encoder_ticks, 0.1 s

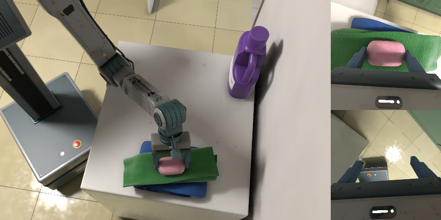R joints 47 0 67 0 -114 0, 724 -240 920, 0 0 -100, 0 -100 0, 110. L joints 35 11 89 24 -102 -27, 708 275 939, 36 -22 -91, -53 -85 0, 83. Torso joints 765. Camera 902 110 1922, -33 24 -91, 59 81 0
2584,2048,2813,2047,748,2047,110,2448,2168,3055,2316,891,1740,83,765

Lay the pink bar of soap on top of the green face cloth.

2584,2048,2813,2047,748,2047,110,2448,2169,3055,2317,892,1741,98,765
